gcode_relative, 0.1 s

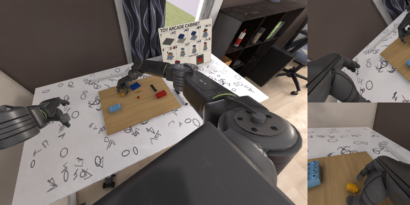R 606 -130 741, -38 43 -82, 76 65 -1, 24, tips 12 14 104, 12 65 106, 5 36 62, -9 34 56, -18 33 50. L 478 122 904, 17 -3 -99, -97 17 -17, 81, tips 12 8 104, 20 -86 105, 5 -87 105, -9 -34 55, -18 -33 50. Base. Head -33 55. Camera 115 -39 1284, 48 -32 -82, -55 -84 0

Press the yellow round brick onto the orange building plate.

T1 G91 G1 X0.0 Y0.0 Z0.0 A0.0 B0.0 C0.0 S24.0
